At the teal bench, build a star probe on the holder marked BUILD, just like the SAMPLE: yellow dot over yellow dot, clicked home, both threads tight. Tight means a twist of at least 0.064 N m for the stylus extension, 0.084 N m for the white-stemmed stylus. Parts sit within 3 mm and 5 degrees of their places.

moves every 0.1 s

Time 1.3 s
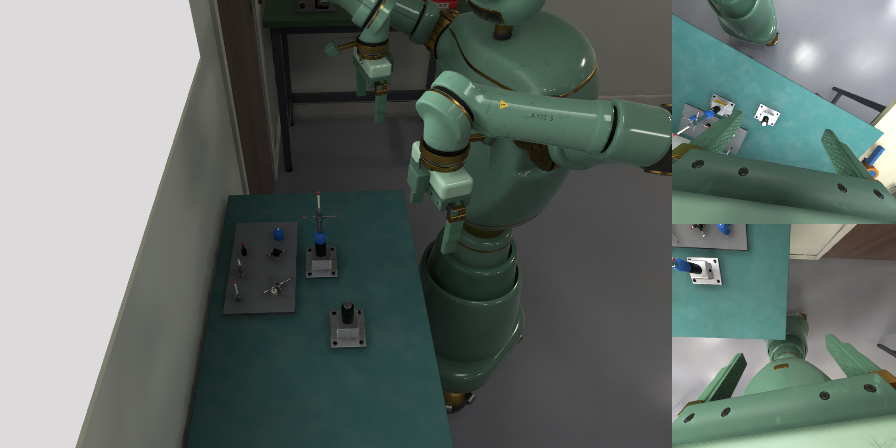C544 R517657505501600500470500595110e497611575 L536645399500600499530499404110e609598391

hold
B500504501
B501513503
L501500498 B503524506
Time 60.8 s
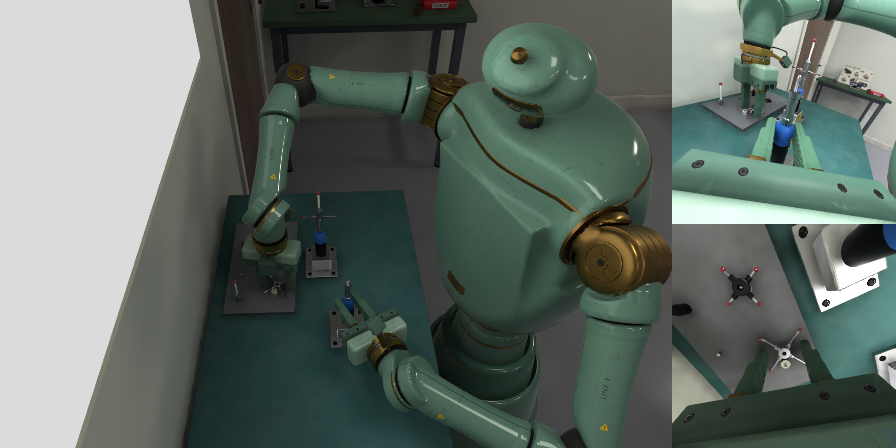C544 R466718426500600499598500483046e478633491 L502699402452511587588500548024e595703329

R500500500
R500500500500500501460
R500499500500500501460
R500499500500500500469
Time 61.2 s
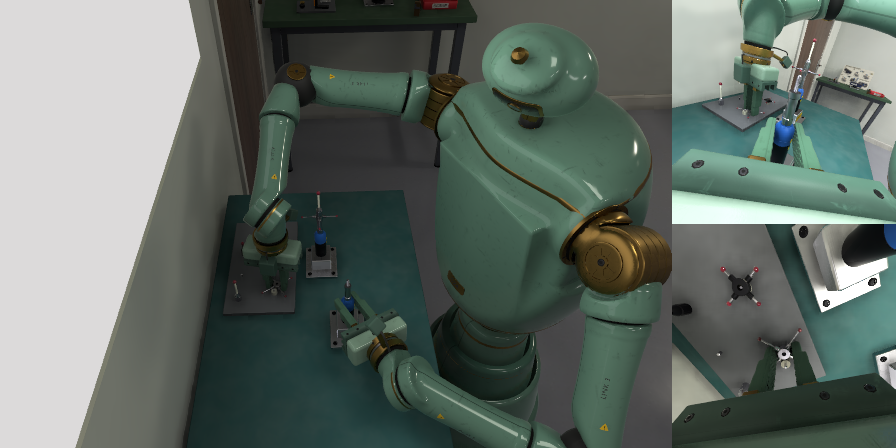C544 R466718426499600499598500483023e478633491 L502699402452511587588500548024e595703329

hold
hold
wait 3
R501487500
R501474500
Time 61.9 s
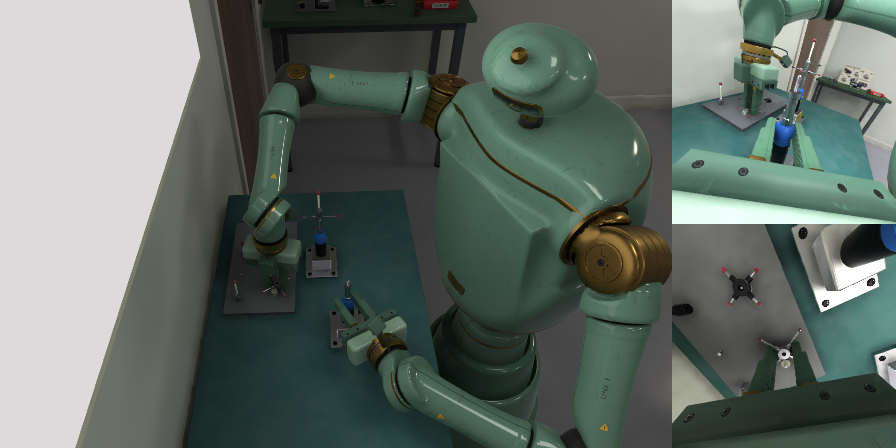C544 R466716426500600499598500483023e478632491 L502699402452511587588500548024e595703329

R503463497e504477502
R505457493500501500500e506472500
R508451485500502500500
R511448478500502500500
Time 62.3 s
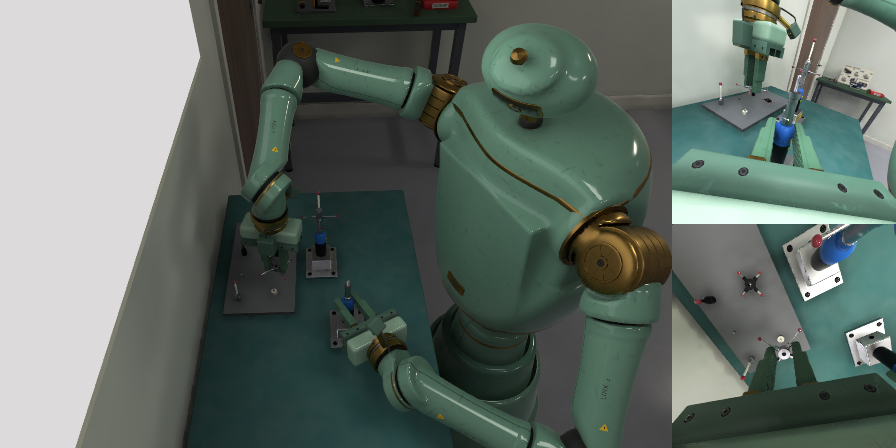C544 R468698423499600498598500481023e480621491 L502699402452511587588500548024e595703329

R515450473500503499500
R520453470500506499500
R530462471500511500500
R539472475500516500500
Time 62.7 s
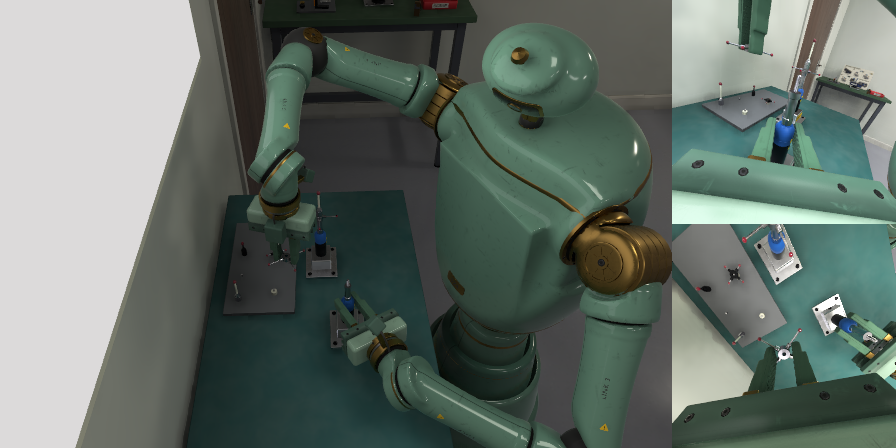C544 R477679411499600499596500472023e484611482 L502699402452511587588500548024e595703329

R547484478500519500500
R551493481500521500500
R545498485500520499500
R536501489500516499500
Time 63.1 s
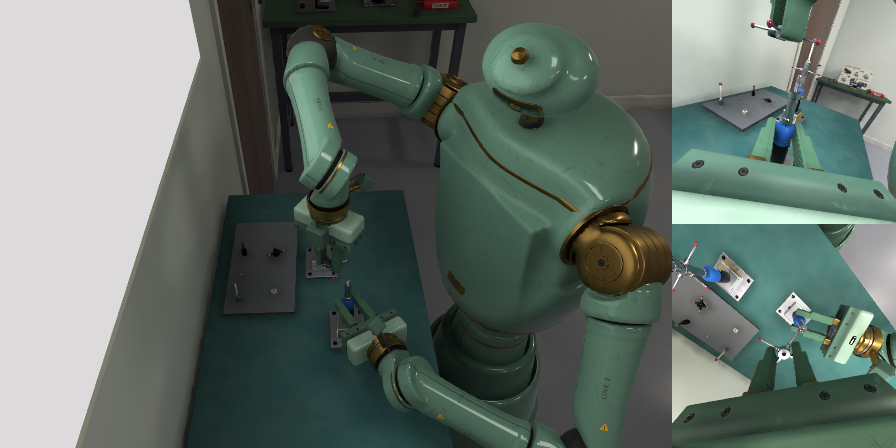C544 R497674403499600499583501445023e488607473 L502699402452511587588500548024e595703329

R523506494500511499500
R512508497500506500500
R505507499
R502504500
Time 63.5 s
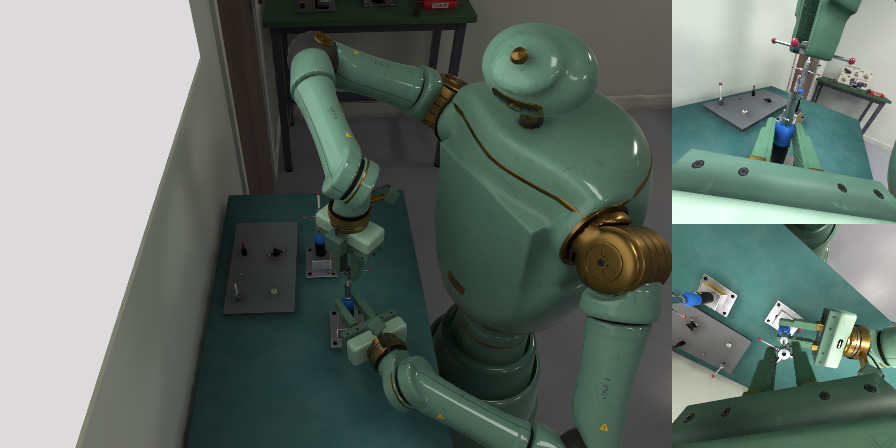C544 R504677401499600500577501436023e488608469 L502699402452511587588500548024e595703329

R500503500
hold
R500501500
hold
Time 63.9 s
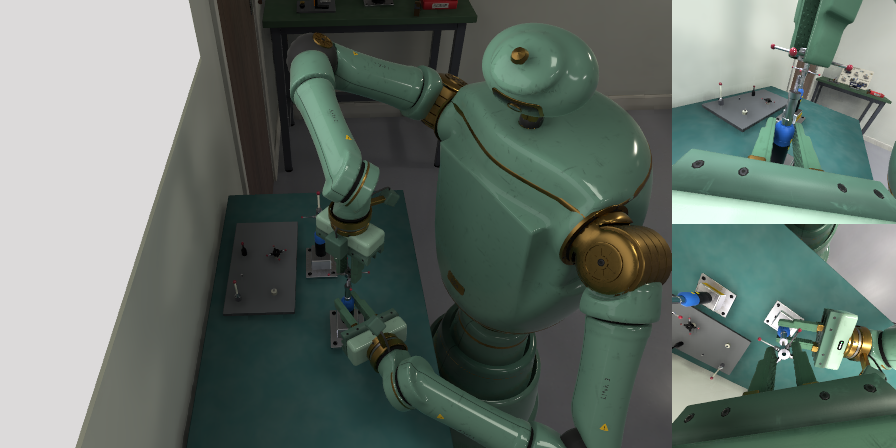C544 R504678401499600499577500436023e488609469 L502699402452511587588500548024e595703329

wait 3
R499501500
R498503500
R498505501
R499505501
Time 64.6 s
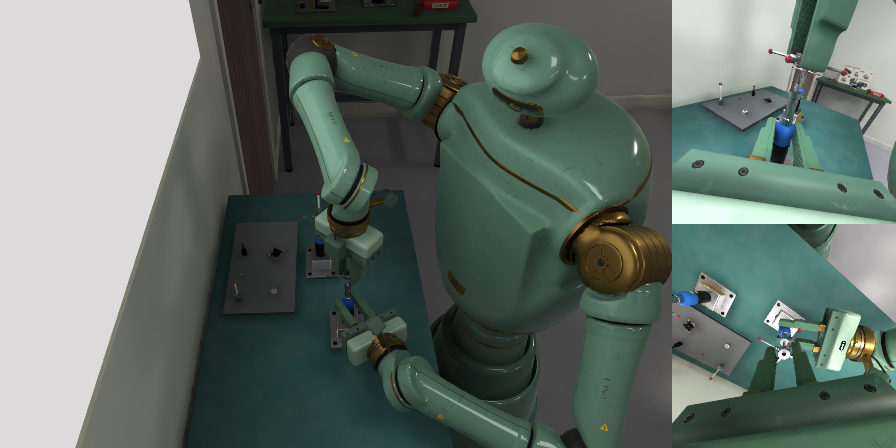C544 R503679401499600500577500436023e487609469 L502699402452511587588500548024e595703329

R500505500
R501504499
hold
R501502500
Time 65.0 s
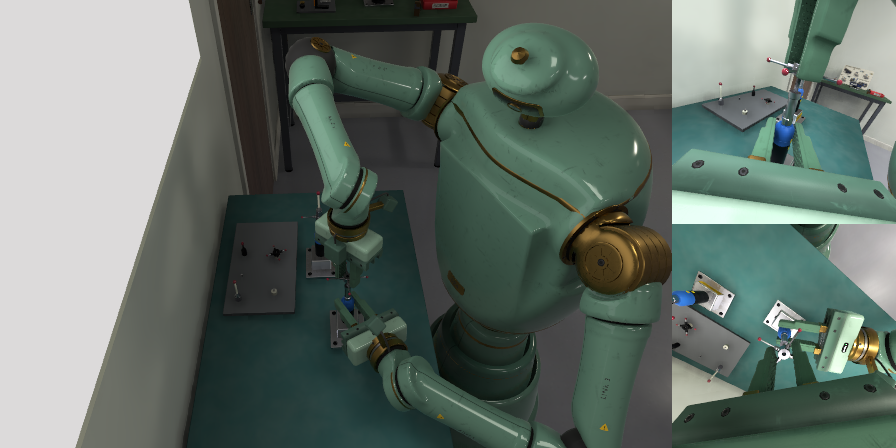C544 R503681400499600499577501436023e487610469 L502699402452511587588500548024e595703329

R500502500
R500504500
R500505500
R500505500
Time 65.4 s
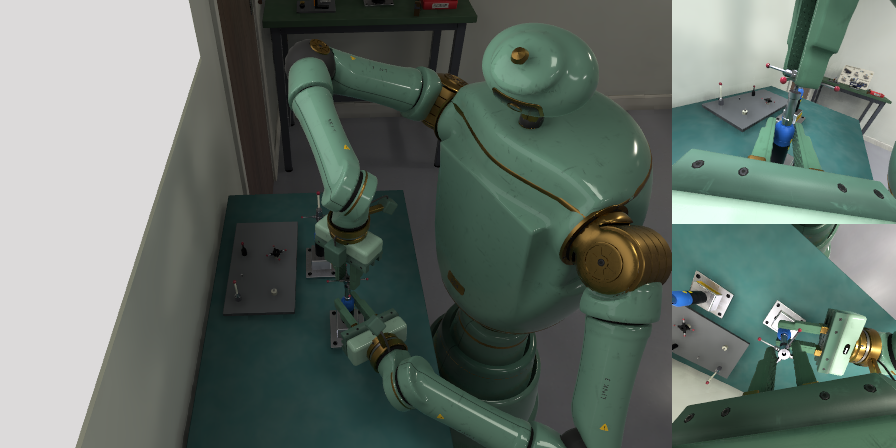C544 R503683400499600499577500436023e487611468 L502699402452511587588500548024e595703329

R500505500
R500505500
R500504500
R500502500
